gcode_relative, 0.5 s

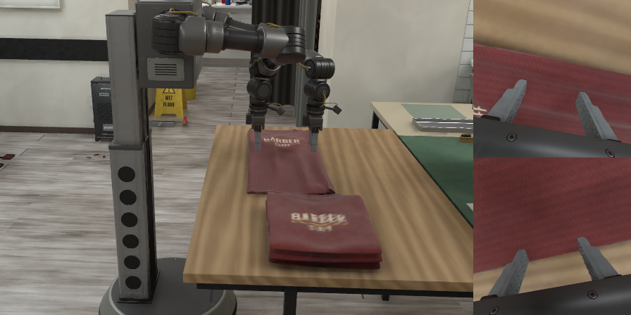R 348 30 58, 0 1 -100, -2 -100 -1, 69. L 554 28 58, 0 0 -100, -2 -100 0, 70. Base. Camera 295 -1817 695, -1 94 -35, 100 2 2

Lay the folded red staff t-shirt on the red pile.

T1 G91 G1 X-0.7 Y0.8 Z-29.4 A0.0 B0.0 C0.2 S69.4
T2 G91 G1 X0.1 Y-0.8 Z-29.3
